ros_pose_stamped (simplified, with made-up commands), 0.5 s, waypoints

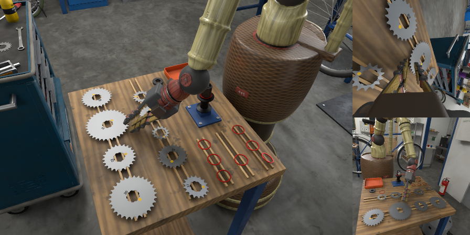R 667 -121 36, 40 -55 -73, 42 -60 68, 18. Base. Camera 1000 391 668, -51 -48 -71, -71 71 3
pose: {position: {x: 0.6668, y: -0.1209, z: 0.0357}, orientation: {x: 0.887, y: 0.284, z: 0.113, w: 0.348}}
gripper: {position: 0.0178}
base: {forward: 0.0000, left: 0.0000, turn_left: 0.000}

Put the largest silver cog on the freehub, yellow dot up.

pose: {position: {x: 0.6751, y: -0.1322, z: 0.0269}, orientation: {x: 0.880, y: 0.282, z: 0.116, w: 0.363}}
base: {forward: 0.0002, left: 0.0002, turn_left: 0.000}
